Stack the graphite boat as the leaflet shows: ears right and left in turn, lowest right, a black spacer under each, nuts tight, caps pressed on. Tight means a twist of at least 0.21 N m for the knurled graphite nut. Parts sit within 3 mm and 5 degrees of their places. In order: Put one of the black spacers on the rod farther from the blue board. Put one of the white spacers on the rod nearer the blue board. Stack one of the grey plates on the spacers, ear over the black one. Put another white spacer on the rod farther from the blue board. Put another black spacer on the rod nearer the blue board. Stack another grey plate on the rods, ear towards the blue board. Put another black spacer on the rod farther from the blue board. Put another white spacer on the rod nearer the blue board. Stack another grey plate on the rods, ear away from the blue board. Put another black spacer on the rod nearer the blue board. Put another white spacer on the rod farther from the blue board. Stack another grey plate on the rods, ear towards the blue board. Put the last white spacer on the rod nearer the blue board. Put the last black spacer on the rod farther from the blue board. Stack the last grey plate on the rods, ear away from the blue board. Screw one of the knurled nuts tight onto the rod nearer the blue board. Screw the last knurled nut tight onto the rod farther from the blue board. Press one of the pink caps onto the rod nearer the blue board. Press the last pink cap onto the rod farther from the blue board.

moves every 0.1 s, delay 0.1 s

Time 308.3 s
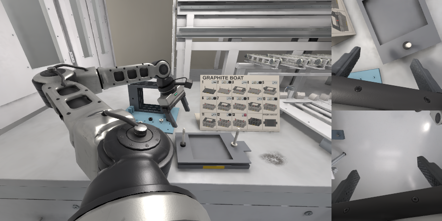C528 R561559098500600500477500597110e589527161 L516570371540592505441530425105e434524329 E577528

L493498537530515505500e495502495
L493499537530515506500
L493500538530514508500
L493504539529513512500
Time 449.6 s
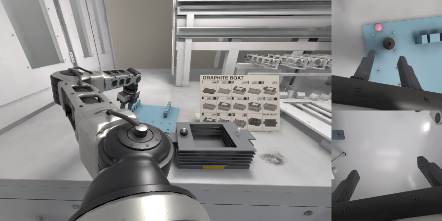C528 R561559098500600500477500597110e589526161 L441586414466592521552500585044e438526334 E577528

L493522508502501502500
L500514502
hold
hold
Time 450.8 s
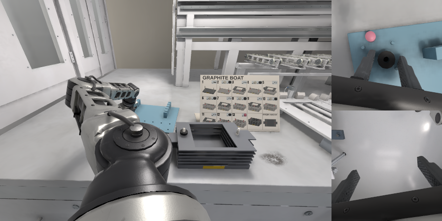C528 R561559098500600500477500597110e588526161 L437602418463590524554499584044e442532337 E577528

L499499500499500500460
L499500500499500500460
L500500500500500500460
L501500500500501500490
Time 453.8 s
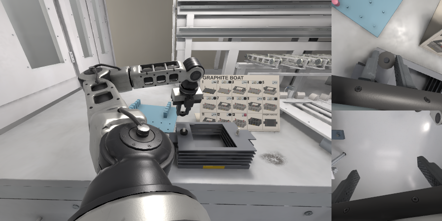C528 R561559098500600500477500597110e589526161 L523569375496593536599499513030e454527345 E577528

L551497474501517499500
L551499474502517500500
L551501474502517500500
L551502474503518499500
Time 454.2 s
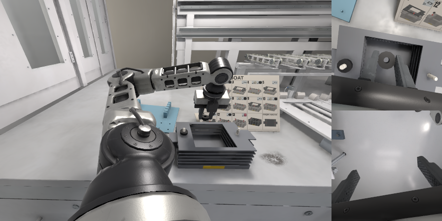C528 R561559098500600500477500597110e588526161 L545568364506592538599499487030e472532352 E577528

L551502475503518499500
L549503475503517500500
L540503480502514500500
L528502486502510499500
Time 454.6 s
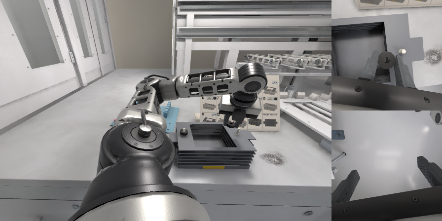C528 R561559098500600500477500597110e588526161 L565569354515591539593500464030e490537355 E577528

L514501492501505499500
hold
hold
hold
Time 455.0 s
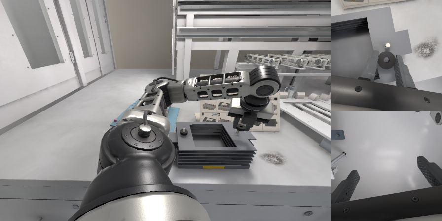C528 R561559098500600500477500597110e588526161 L569570352518590539591500459030e494538354 E577528

hold
L503501507
L506502513
L507504515500501500500
L506504514
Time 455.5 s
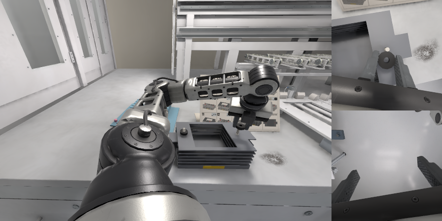C528 R561559098500600500477500597110e589526161 L570570355518590539591500460030e494538354 E577528

L503504509
L501505503
L500506500
L500507499
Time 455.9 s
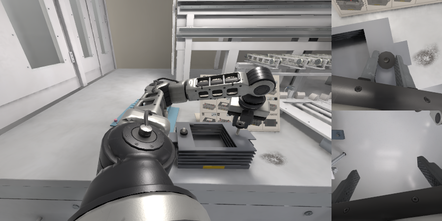C528 R561559098500600500477500597110e588526161 L572572358518590539591500459030e494539354 E577528

L500509500
L500511500
L500512500
L500510500500500500514
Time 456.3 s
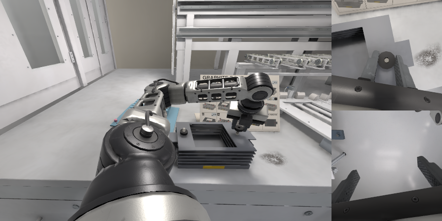C528 R561559098500600500477500597110e588526161 L572576358518590539591500459030e493539354 E577528

L499506500500500500512
hold
L500500500
hold
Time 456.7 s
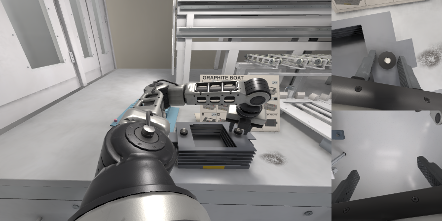C528 R561559098500600500477500597110e588526161 L572579358518590539591500459042e492540354 E577528

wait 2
L500500500497500501500
L500501499493500503500e504497500
L500501499488500506500
L499501498483500508500
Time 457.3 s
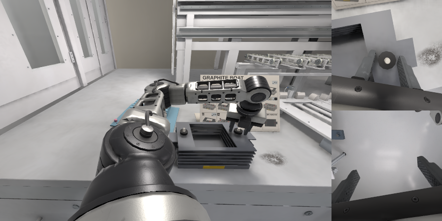C528 R561559098500600500477500597110e589526161 L572579358515593533591500459042e493539354 E577528

L499501498480500509500
L500501498481500509500
L500501498485500507500
L499501499491500504500
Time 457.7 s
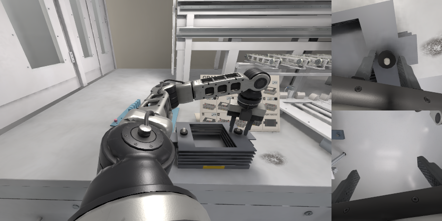C528 R561559098500600500477500597110e588526161 L571579357503600506591500459042e499540354 E577528

L499500500496500502500
L500500500
hold
hold
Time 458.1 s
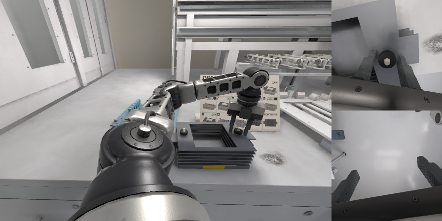C528 R561559098500600500477500597110e588526161 L571580357500600500591500459042e501540353 E577528

L500500500500488500503
L500500500500475500500
L500500500500461500495
L500500500500450500500
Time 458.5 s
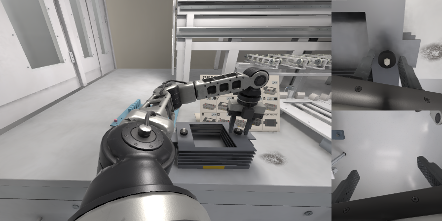C528 R561559098500600500477500597110e588526161 L571580357500600500599500483045e501540353 E577528

L500501500500445500500e501499500
L500501500500444500500
L500500500500444500500
L500500500500444500500
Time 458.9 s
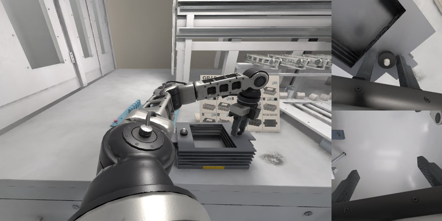C528 R561560098500600500477500597110e589527161 L571580357500600500573500568040e501541353 E577528

L500500500500444500500
L500500500500444500500e501499500
L500500500500444500500
L500500501500443500500
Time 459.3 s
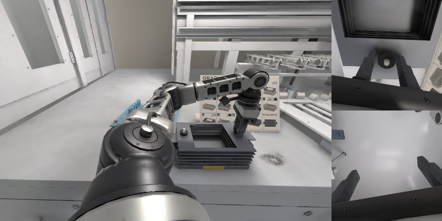C528 R561560098500600500477500597110e589527161 L571580357500600500509500600040e501542353 E577528

L499500500500444500500
L500499500500444500500
L500500500500444500500e500497501
L500501500500444500500
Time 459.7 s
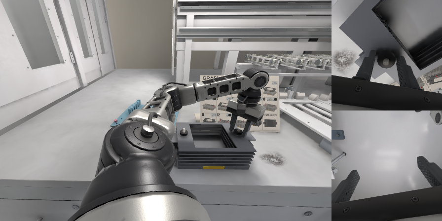C528 R561560098500600500477500597110e589526161 L571580357500600500432500573040e501542353 E577528

L500499501500444500500
L500499500500444500500
L500500500500444500500
L500500499500446499500
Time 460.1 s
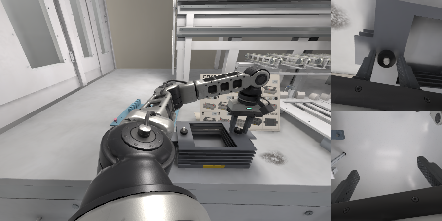C528 R561558098500600500477500597110e588526161 L571579357499600500400499498040e501540353 E577528

L500501500500455499500
L500500500500470500460
L500500500500495500500
L500500500500520500500
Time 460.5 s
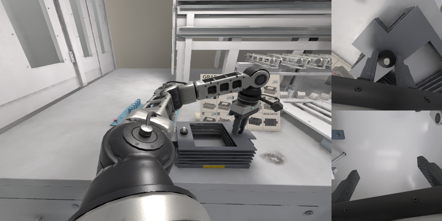C528 R561558098500600500477500597110e588526161 L571579357500600500414500448031e501541353 E577528

L500500500500540500500
L500500499500553500500
L500500499500559500500e500497500
L500500499500560500500
